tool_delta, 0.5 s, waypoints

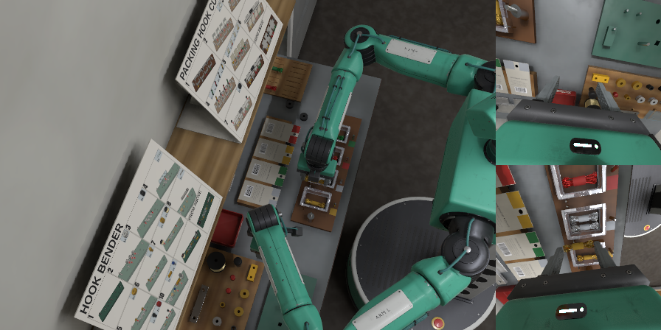R 138 1685 713, 0 100 0, 96 0 -27, 61. L -21 1637 491, 0 100 0, -30 0 -95, 74. Base. Camera 1755, -4 91 41, 100 4 0

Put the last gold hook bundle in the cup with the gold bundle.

R461518515500500503497 L500500500 B500500500
